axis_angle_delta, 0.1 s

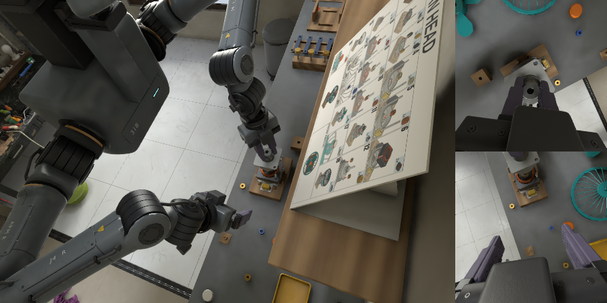R 412 -186 215, 9 49 -87, 98 -17 0, 94. L 448 1 179, 18 -14 -97, -64 -77 -1, 26. Base. Camera 631 -364 907, -34 40 -85, 91 36 -20

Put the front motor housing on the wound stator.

right position: 0.0 0.0 0.0
left position: 0.0 0.0 -2.3; rotation: -0.69 -0.67 -0.27 0.1; gripper: 0.0
base: 0.0 0.0 0.0
